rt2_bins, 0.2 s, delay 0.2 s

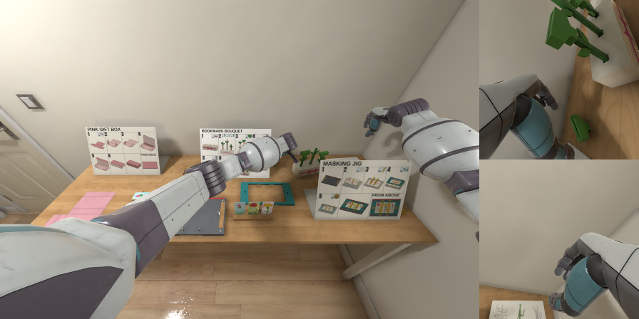R 991 -358 330, 34 -7 -94, 94 -5 34, 36, tips 21 29 153, 30 86 155, 6 86 154. L 939 52 92, 22 44 -87, -92 40 -3, 52, tips 22 -9 153, 21 -107 155, 8 -54 93. Base. Head 19 42. Camera 113 27 752, 71 24 -66, 33 -95 0

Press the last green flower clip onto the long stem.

0 128 128 128 128 128 128 176 128 128 128 128 128 128 128 128 128 128 128 127 128 128 128 144 128 128 128 128 128 128 128 128 128 128 128 128 128 128
